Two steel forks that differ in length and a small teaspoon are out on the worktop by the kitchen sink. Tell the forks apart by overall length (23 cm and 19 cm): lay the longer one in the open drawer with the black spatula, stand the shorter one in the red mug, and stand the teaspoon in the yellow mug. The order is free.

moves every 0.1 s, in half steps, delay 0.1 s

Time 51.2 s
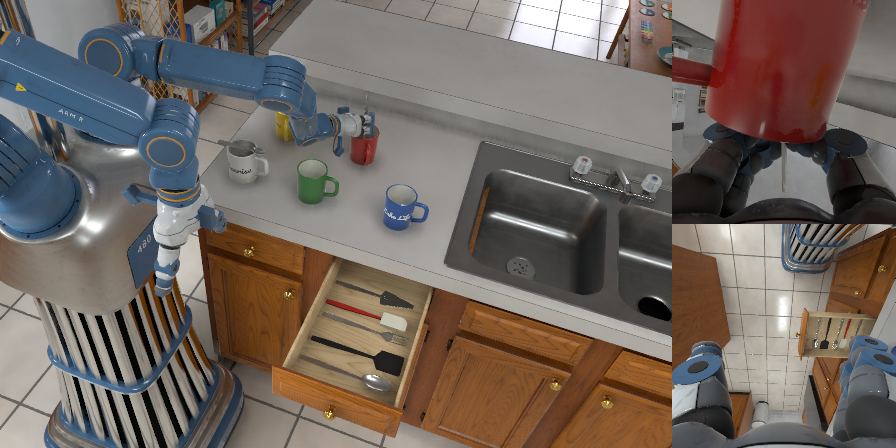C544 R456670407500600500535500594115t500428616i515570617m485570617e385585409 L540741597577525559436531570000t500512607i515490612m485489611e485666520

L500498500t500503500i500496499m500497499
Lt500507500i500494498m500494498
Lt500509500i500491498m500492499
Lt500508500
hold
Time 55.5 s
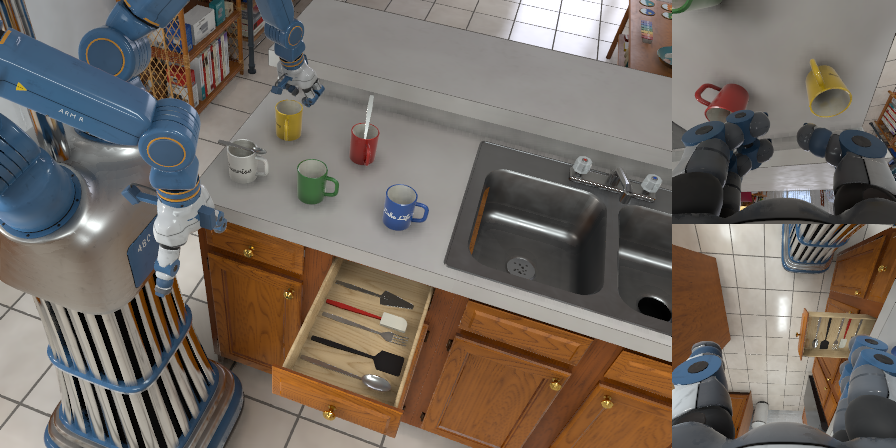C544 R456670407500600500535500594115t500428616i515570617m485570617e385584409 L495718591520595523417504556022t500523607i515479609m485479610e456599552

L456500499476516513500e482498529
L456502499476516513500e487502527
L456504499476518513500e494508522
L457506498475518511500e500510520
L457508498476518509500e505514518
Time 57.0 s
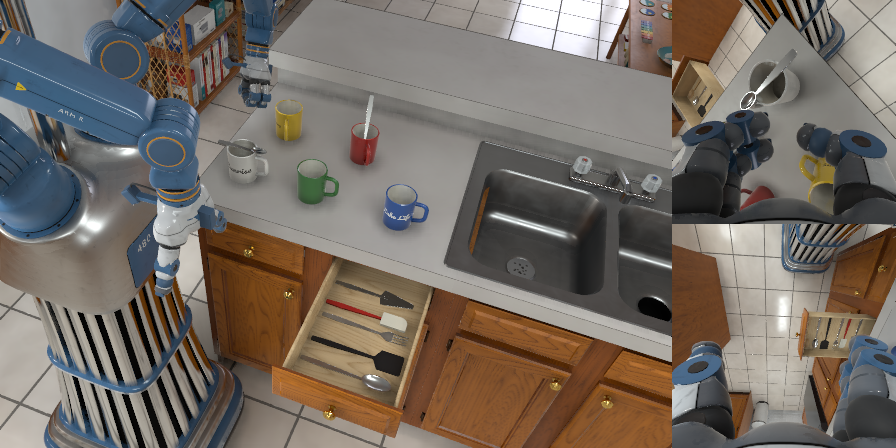C544 R456669407500600500535500594115t500428616i515570617m485570617e385584409 L462725588488587452452537579022t500523607i515479609m485479610e455613573

L475516493470516499500
L476518491470514497500
L476518491469514495500
L477518492468514494500
L480520491468514494500
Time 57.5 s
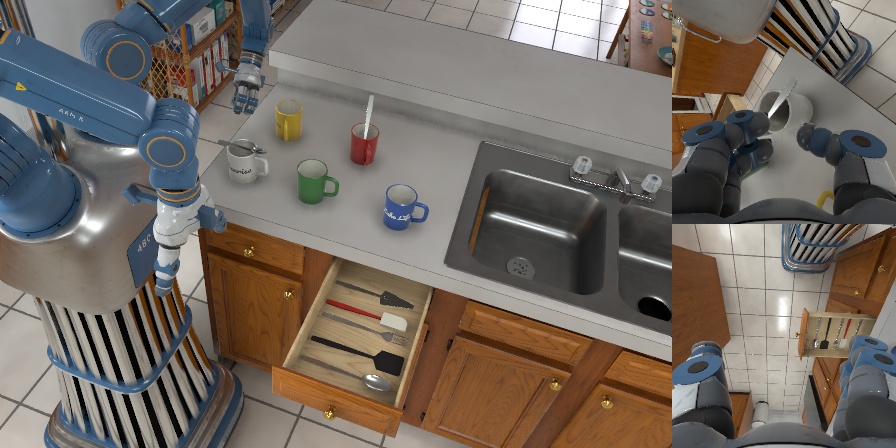C544 R456669407500600500535500594115t500428616i515570617m485570617e385584409 L455730586481570431465561572022t500523607i515479609m485479610e457627582

L482522492468514492500e506564520
L485522491469512490500e505564518
L487522490470510488500
L486520491468510487500
L486520491467510487500
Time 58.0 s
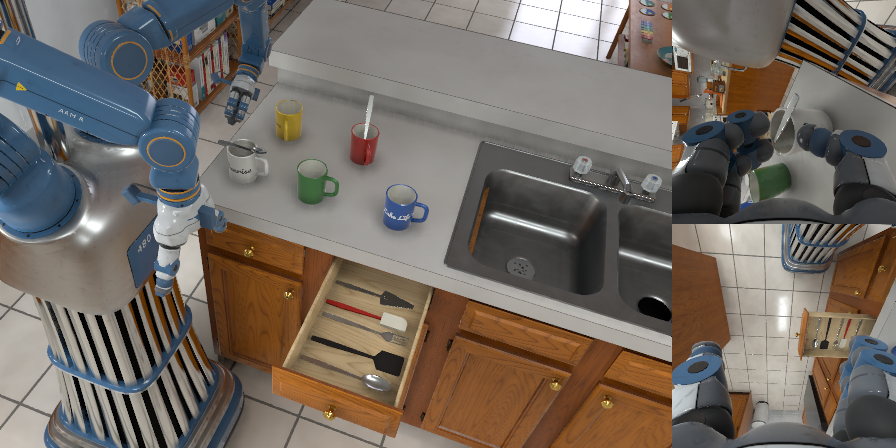C544 R456669407500600500535500594115t500428616i515570617m485570617e385584409 L450735584477549416479582553022t500523607i515479609m485479610e457644589

L488520492469508486500
L493520492470508484500
L495520491470506484500
L494518493474506486500
L494516493479504488500
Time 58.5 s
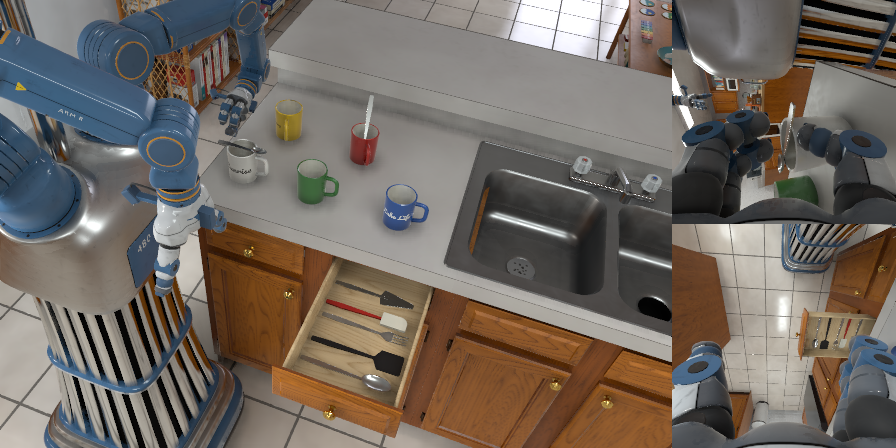C544 R456669407500600500535500594115t500428616i515570617m485570617e385584409 L448741582475525407496596527022t500523607i515479609m485479610e453661593

L496514494483504490500
L498512495486504491500
L497508497493502497500
L499504497496502500500
hold
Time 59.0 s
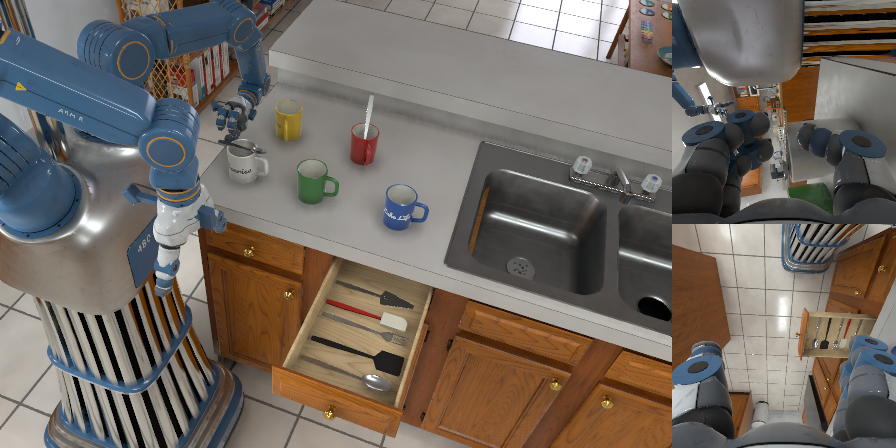C544 R456669407500600500535500594115t500428616i515570617m485570617e385584409 L447745580473513405504599513022t500523607i515479609m485479610e451671594

hold
L500500500
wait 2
L499500497
L497500492
L497502488
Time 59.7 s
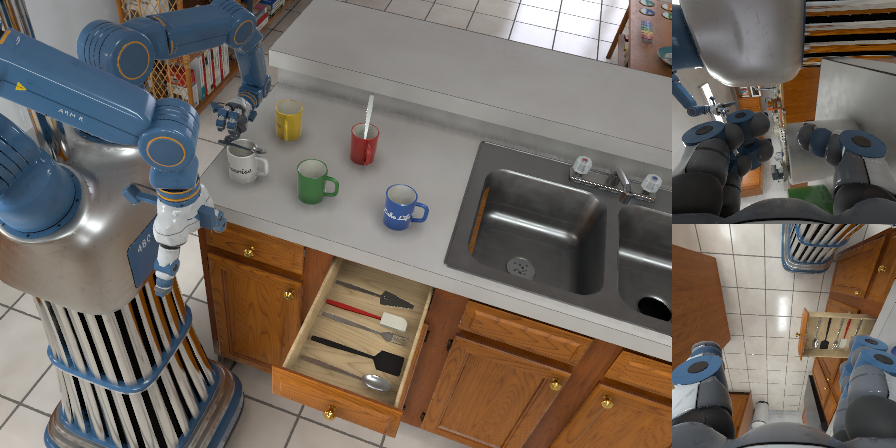C544 R456669407500600500535500594115t500428616i515570617m485570617e385584409 L447745580472512405504599511022t500523607i515479609m485479610e451672594

L495502482
L496502480
L496502480
L494502480
L495502482
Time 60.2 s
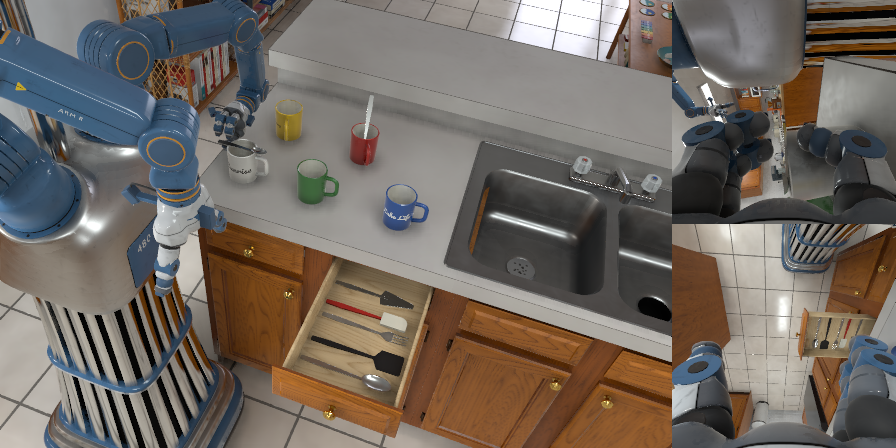C544 R456669407500600500535500594115t500428616i515570617m485570617e385584409 L446746575472512405504599511022t500523607i515479609m485479610e453670593

L497502488
L498502490
hold
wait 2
L500500500t500496501i500505501m500505500
L503500499
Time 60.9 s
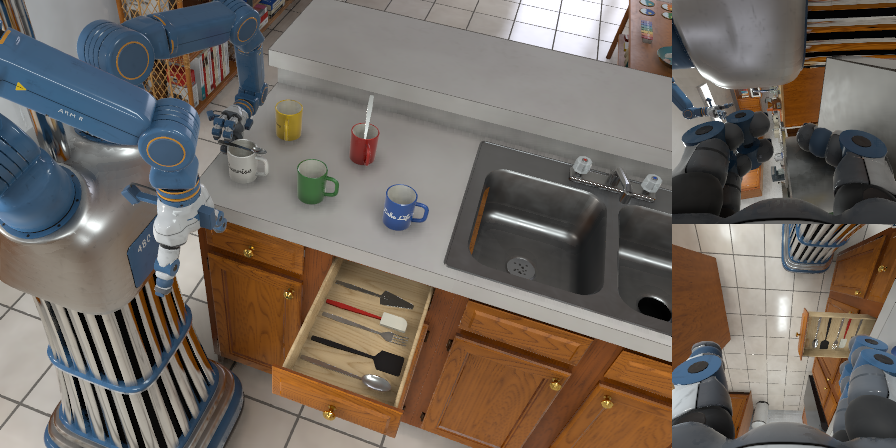C544 R456669407500600500535500594115t500428616i515570617m485570617e385584409 L445746572472512405504599511022t500523607i515479609m485479610e454669592

Lt500495500i500505500m500505500
Lt500495500i500506500m500506500
L500500500t500495500i500507501m500506501
Lt500495500i500507502m500507502
Lt500495500i500508501m500507501
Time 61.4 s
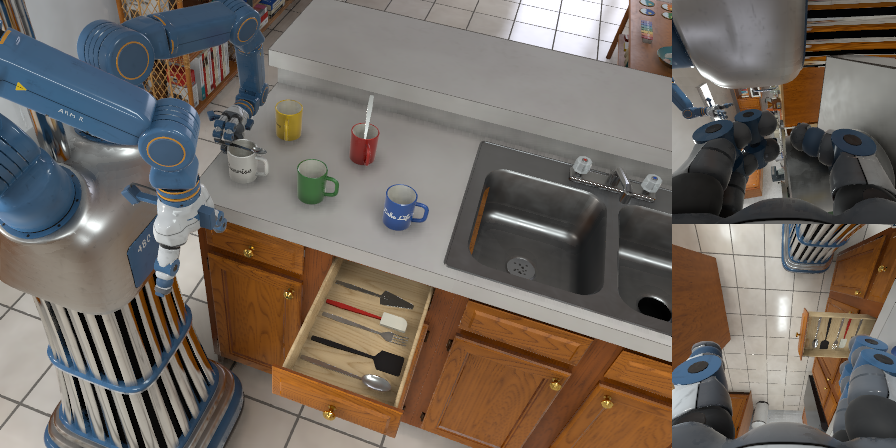C544 R456669407500600500535500594115t500428616i515570617m485570617e385584409 L446746572472512405504599511009t500517608i515486611m485486610e454669592

Lt500495499i500502499m500507499
Lt500495500m500501499
Lt500499499i500502499m500502499
Lt500498497i500505498m500504497
Lt500497496i500507497m500506496
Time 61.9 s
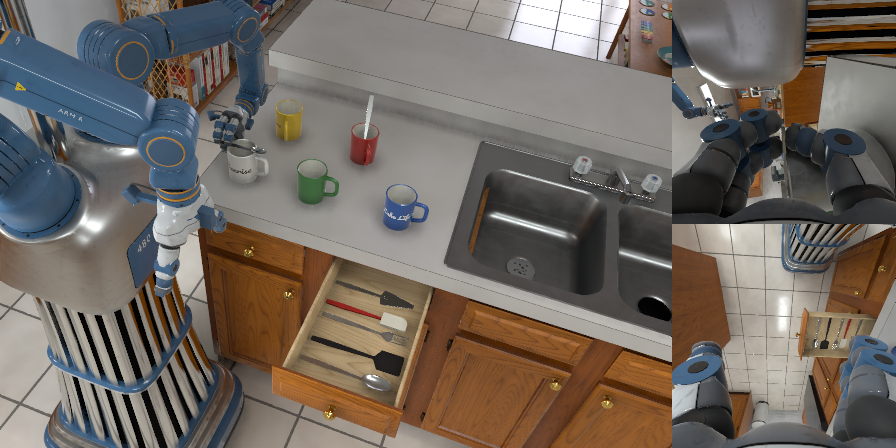C544 R456669407500600500535500594115t500428616i515570617m485570617e385584409 L446746572472512405504599511000t500511609i515489612m485489613e454669592

hold
Li500504498m500506496
Li500503498
hold
hold
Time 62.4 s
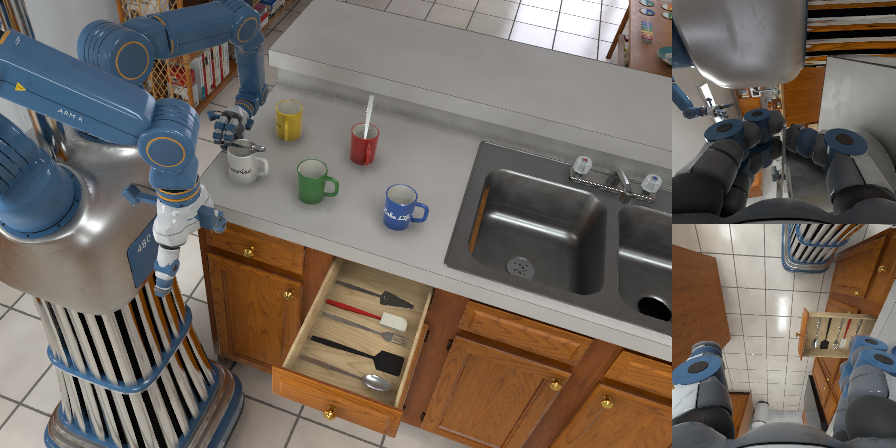C544 R456669407500600500535500594115t500428616i515570617m485570617e385584409 L445746571472512405504599511000t500512607i515491611m485489612e454669592

hold
L500500500
L499496502
L499494502
L499492502
L499490502
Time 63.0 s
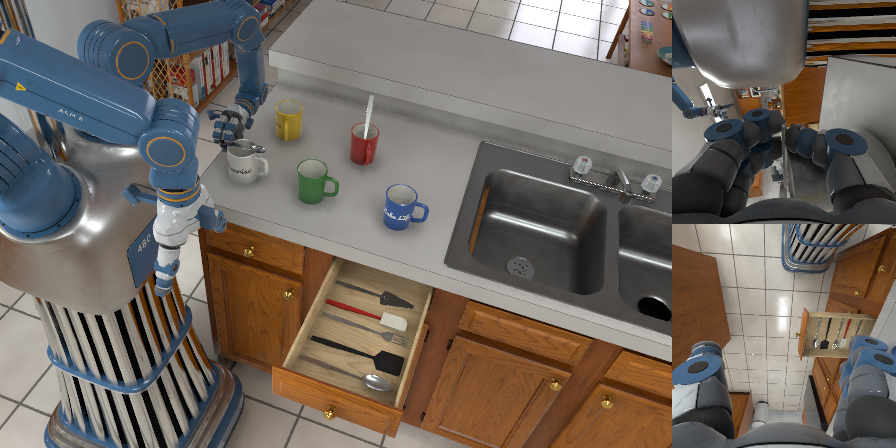C544 R456669407500600500535500594115t500428616i515570617m485570617e385584409 L445745572472512405504599511000t500511607i515491612m485490612e454669592

L499486502499498502500
L498484504
L500480504498494504500
L504476506497492507500
L505474509498488510500
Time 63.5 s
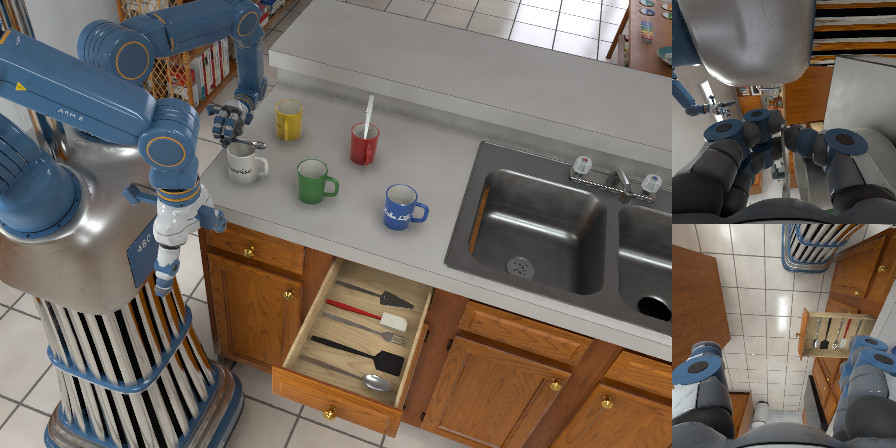C544 R456669407500600500535500594115t500428616i515570617m485570617e385584409 L445742572474511404502599511000t500511607i515491612m485491611e454665593

L506472511497486512500
L508468512493484515500
L509466513492480516500e483486512
L513466515492476518500e481486513
L515466516490476522500e481490513
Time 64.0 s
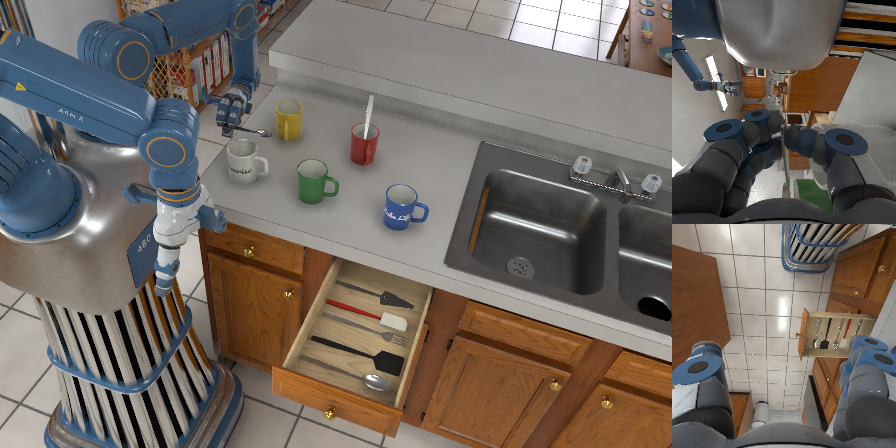C544 R456670407500600500535500594115t500428616i515570617m485570617e385585409 L448733575487504401488599506000t500511607i515491612m485491611e451662595

L518466517491474524500
L520466518491472524500
L521466521492472523500e472480518
L523468522492472523500e461472522
L523470522489470524500e457472522
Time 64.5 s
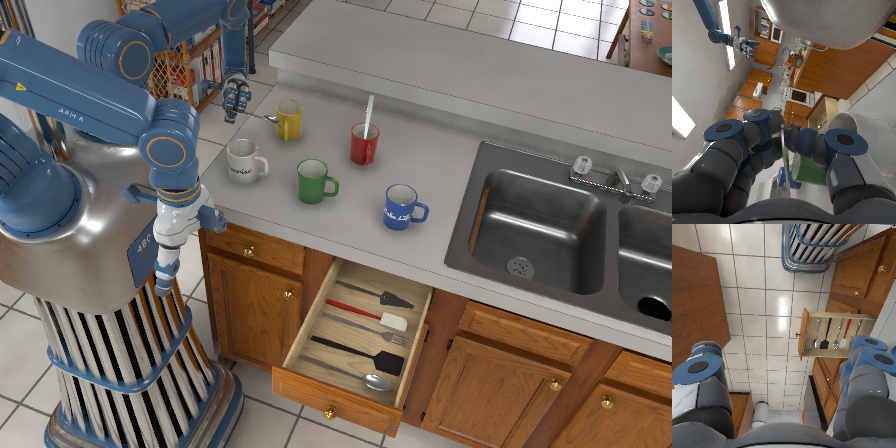C544 R456670407500600500535500594115t500428616i515570617m485570617e385584409 L453724580512496401467594492000t500511607i515491612m485491611e445658599

L525470523489470524500t500498499i500505497e452470522
L527472523491472524500e453470520
L528474524491472524500e455470517
L531476523492472523500e456470515
L533480524492472523500e460470510
